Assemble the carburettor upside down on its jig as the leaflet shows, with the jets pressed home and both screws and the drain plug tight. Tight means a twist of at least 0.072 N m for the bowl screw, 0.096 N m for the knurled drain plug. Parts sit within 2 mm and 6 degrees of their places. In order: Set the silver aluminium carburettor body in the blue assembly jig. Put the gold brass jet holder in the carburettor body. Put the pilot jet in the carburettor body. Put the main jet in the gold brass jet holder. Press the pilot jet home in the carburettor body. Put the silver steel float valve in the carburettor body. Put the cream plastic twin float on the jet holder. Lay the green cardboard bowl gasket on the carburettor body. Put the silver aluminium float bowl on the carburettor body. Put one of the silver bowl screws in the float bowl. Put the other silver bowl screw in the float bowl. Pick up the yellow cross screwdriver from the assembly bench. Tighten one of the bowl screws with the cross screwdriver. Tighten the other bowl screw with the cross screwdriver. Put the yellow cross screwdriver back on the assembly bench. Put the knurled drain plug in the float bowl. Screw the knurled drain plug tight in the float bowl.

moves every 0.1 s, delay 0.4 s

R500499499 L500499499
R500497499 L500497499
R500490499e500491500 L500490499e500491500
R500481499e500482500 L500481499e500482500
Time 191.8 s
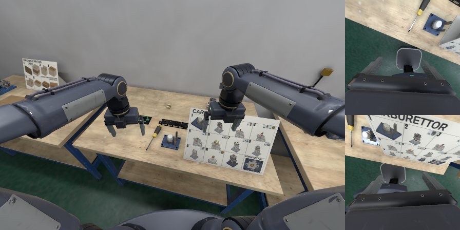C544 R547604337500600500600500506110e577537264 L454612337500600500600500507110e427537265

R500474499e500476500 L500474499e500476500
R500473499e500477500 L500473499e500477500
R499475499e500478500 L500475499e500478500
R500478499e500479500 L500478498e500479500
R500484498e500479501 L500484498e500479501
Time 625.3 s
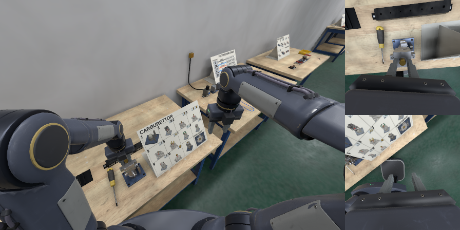C544 R545604335500600499599500512050e563533259 L444651326500600500584500554026e451536272

L500499499500443500500
L499499499500444500500
L499499499500447500500
L500500499500466500500
L500500499
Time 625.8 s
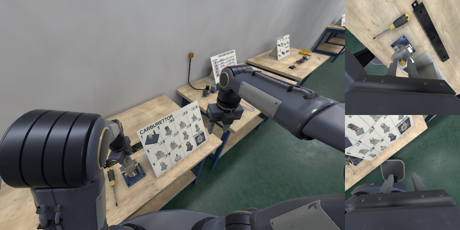C544 R545604335500600499599500512050e563533259 L444651326500600500500500600026e466538274

L500500499500498500500
hold
hold
L499499499500501500495
hold
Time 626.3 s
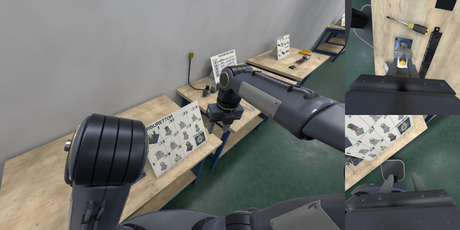C544 R545604335500600499599500512050e563533259 L444650326500600500435500576026e478543276

hold
hold
L500500499501500500495
hold
L500500499500500500495
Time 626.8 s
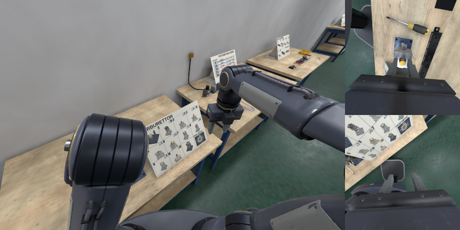C544 R545604335500600499599500512050e563533259 L444650326500600500435500576023e478542276

hold
L500500499500500500495
hold
hold
hold
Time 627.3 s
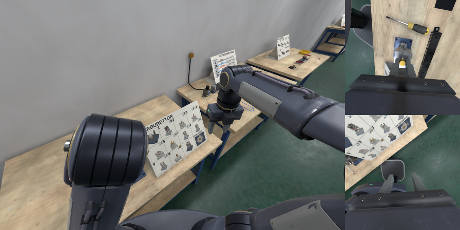C544 R545604335500600499599500512050e563533259 L444650327500600500435500576017e478542276

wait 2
L500500499500519500500
L500500499500538500500
L499500499500548500500
L499500499500549500500
L500500499500548500500
L500500499500549500500
L500500499500549500500
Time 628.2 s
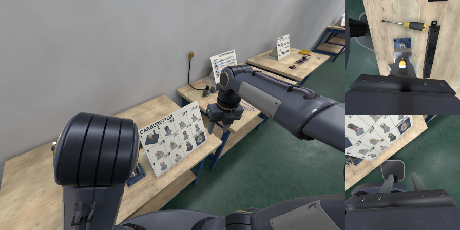C544 R545604335500600499599500512050e563533259 L444650327500600500457500590016e474541275

L500500499500550500500e477496498
L500500498500549500500
L500500498500545500500
L500500498500529500500
hold
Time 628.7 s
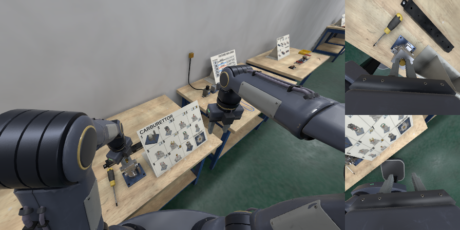C544 R545604335500600499599500512050e563533259 L444650327500600500542500591016e459537273

hold
L500500499499500500500
hold
hold
L500500498500519500500
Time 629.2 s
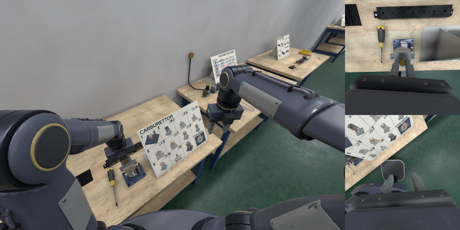C544 R545604335500600499599500512050e563533259 L444650327500600501586500551016e451536272

L500500498500539500500
L499500498500548500500
L499500498500549500500
L500500498500548500500
L500500498500549500500
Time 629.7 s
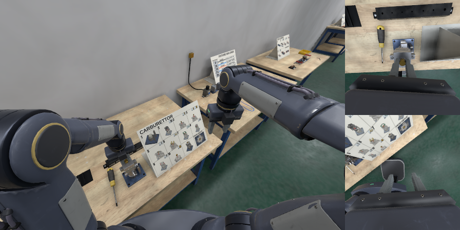C544 R545604335500600499599500512050e563533259 L444650327500600500591500542016e449536272

L499500499500548500500e490501501
L499500499500549500500
L500500499500550500500
L500500499500547500500
L500500499500530500500
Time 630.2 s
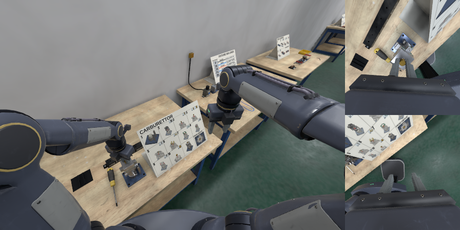C544 R545604335500600499599500512050e563533259 L444650327500600500591500458017e440536271

L501500499500513500500
hold
hold
L501500499500519500500
L501500499500539500500
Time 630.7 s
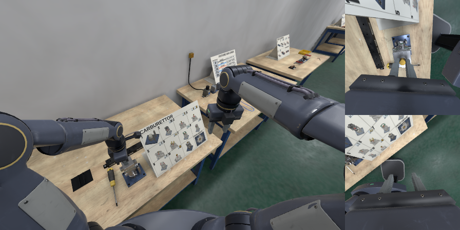C544 R545604335500600499599500512050e563533259 L444651327500600500537500407017e435537272

L500500499500548500500
L499500498500549500500
L500500498500550500500
L500500498500549500500
L500500498500549500500
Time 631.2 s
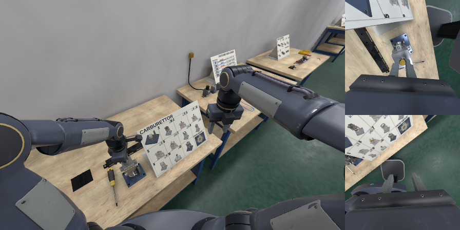C544 R545604335500600499599500512050e563533259 L444651327500600500510500400017e433537272

L499500498500549500500e495502501
L499500498500550500500
L500500499500546500500
L499500499500531500500
L499499499500512500500
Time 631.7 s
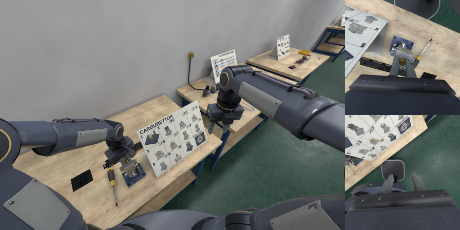C544 R545604335500600499599500512050e563533259 L444651327500600500431500428017e428538272

hold
hold
L500500499500500500515
L500500499500500500510
hold
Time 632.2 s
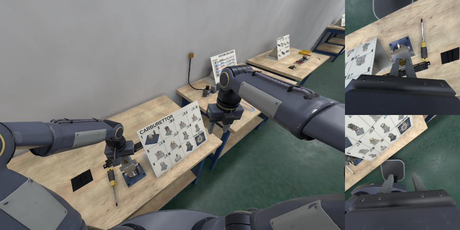C544 R545604335500600499599500512050e563533259 L444651327500600500402500482016e426539272

hold
L500499499
hold
hold
hold
L500499499500479500500
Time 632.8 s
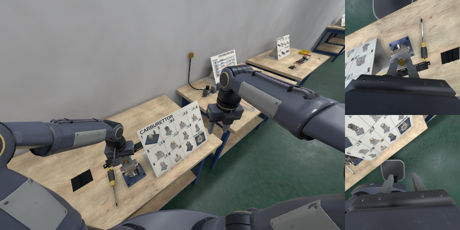C544 R545604335500600499599500512050e563533259 L444651327500600500402500482026e426539272

L500499499500457500500
L501499499500446500500
L501500499500446500500
L500500499500446500500e512497501
L500500499500445500500
L501499499500446500500
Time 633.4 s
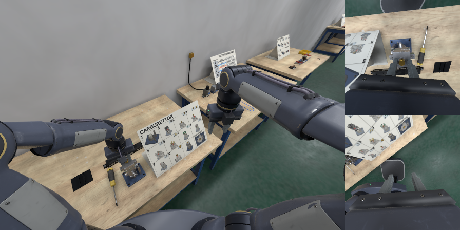C544 R545604335500600499599500512050e563533259 L444651327500600500416500446026e427539272

L500499499500446500500
L499499499500446500500
L500499499500446500500
L500500499500445500500
L500500499500446500500e516498501
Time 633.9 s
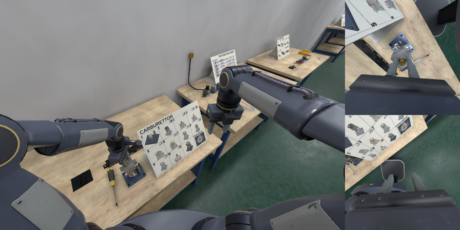C544 R545604335500600499599500512050e563533259 L444651327500600500497500400026e432537272

L500500499500445500500
L501499499500446500500
L500499499500445500500
L500499499500446500500
L500499499500446500500e521500501
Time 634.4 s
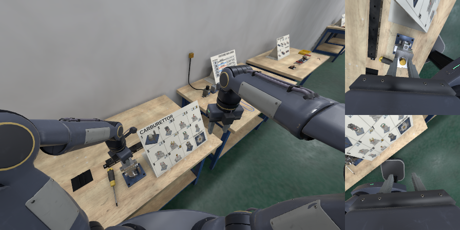C544 R545604335500600499599500512050e563533259 L444651327500600500580500440026e438536272

L500499499500449500500
L500499499500467500500
hold
hold
hold
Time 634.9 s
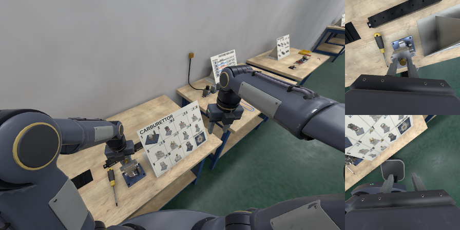C544 R545604335500600499599500512050e563533259 L444651327500600500595500532026e447536272

hold
L500500499500500500493
hold
hold
L500499499500500500493
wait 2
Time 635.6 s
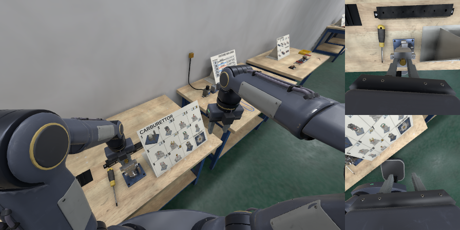C544 R545604335500600499599500512050e563533259 L444651327500600500586500551026e450536272

hold
L500499499500500500494
hold
hold
hold
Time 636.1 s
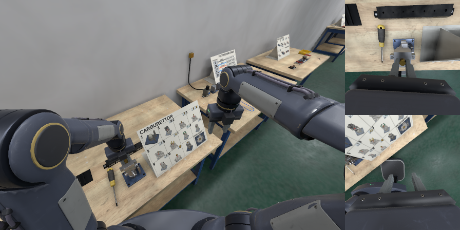C544 R545604335500600499599500512050e563533259 L444651327500600500586500551016e450536272

hold
L500499499501516500500
L500499499500533500500
L500499499500541500500
L500499499500541500500
L500499499500541500500
L500499499500539500500
L500499499500526500500
hold
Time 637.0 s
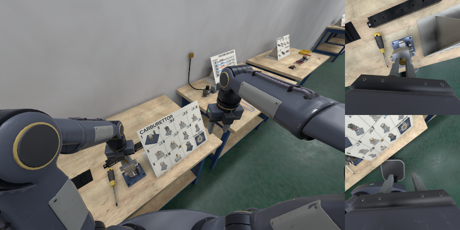C544 R545604335500600500599500512050e563533259 L444651327500600500599500517016e446536272

hold
hold
L500499499500516500500
L500499499500532500500e494501500
L500499499500541500500
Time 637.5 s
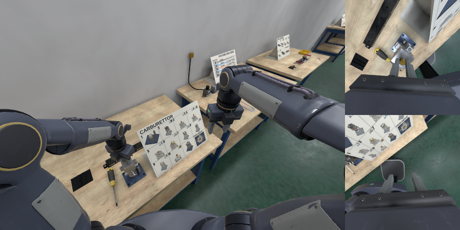C544 R545604335500600499599500512050e563533259 L444651327500600500594500466016e440536272

L500499499500541500500
L501499499500542500500
L501499499500539500500
L501499499500526500500
hold
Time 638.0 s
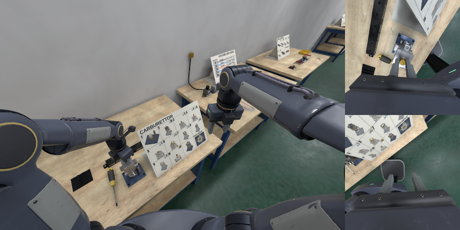C544 R545604335500600499599500512050e563533259 L444650327500600500577500436017e438536272

hold
hold
L500500499500517499500
L500500498500533499500
L499500498500540500500
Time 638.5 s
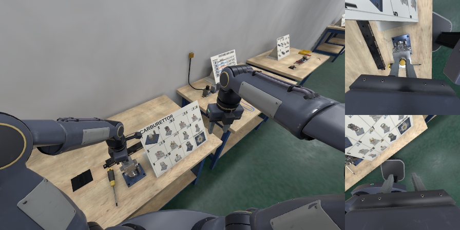C544 R545604335500600499599500512050e564533259 L445650327500600500535500406016e435537272

L500499499500541500500
L500499499500541500500
L501499498500539500500
L500499498500525500500
L500500498500510500500
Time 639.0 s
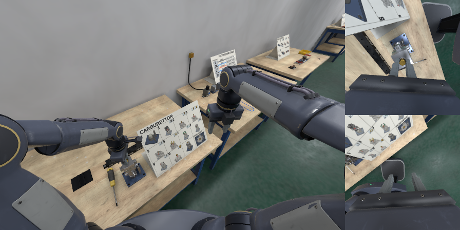C544 R545604335500600499599500512050e563533259 L444651327500600500500500400017e432537272

hold
hold
L500499498500517500500e501500501
L500499498500533500500
L500500498500541500500
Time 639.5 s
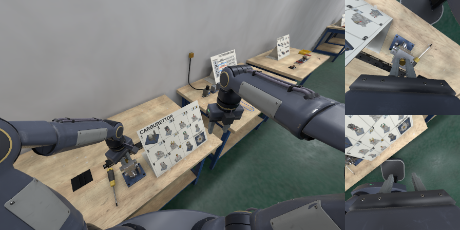C544 R545604335500600499599500512050e563533259 L444650327500600500451500413016e429538272

L500500499500541500500
L500500499500541500500
L500499499500539500500
L500499499500526500500
L500499499500511500500
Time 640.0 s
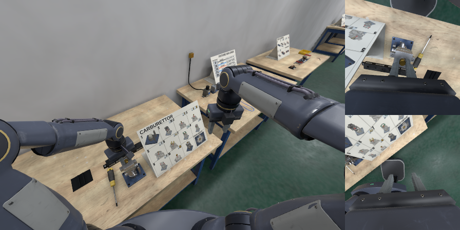C544 R545604335500600499599500512050e563533259 L444651327500600500423500436016e428538272

hold
hold
L500499499500500500514
L500499499500500500511
hold
